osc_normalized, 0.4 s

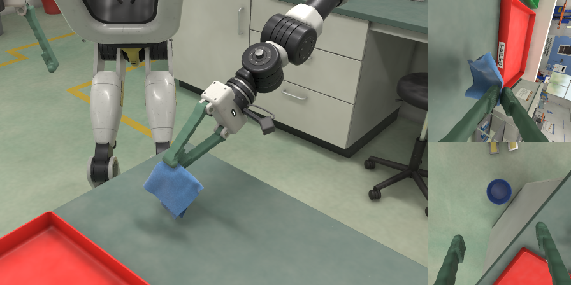R 557 -122 1065, 0 0 -100, 0 100 0, 124. L 716 182 940, 53 -68 -50, 31 -39 87, 3. Camera 1388 230 1408, -84 3 -54, 3 100 0

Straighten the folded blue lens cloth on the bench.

[0.000, 0.000, 0.000, 0.000, 0.000, 0.000, -1.00, 0.000, 0.000, 0.000, 0.000, 0.000, 0.000, 0.92]
